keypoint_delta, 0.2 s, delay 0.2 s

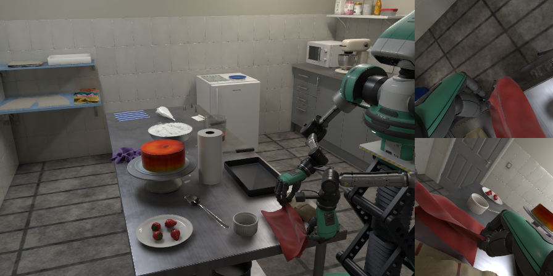R 284 705 1217, -27 95 -16, -89 -31 -34, 0, tips 15 39 125, 19 52 126, 4 50 127, -13 47 122, -28 49 109. L 325 704 1007, -23 74 63, -27 -67 70, 0, tips 16 -42 125, 22 -51 126, 3 -48 125, -13 -47 121, -27 -49 109. Base. Camera 1594, 0 34 94, 100 1 0

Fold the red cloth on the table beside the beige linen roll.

R513514501493499503493498504t503520493i500488495m501491495r500500500l500500500 L507513502502498504504504498t501482493i498514494m501505498r500500500l500500500 B500500500
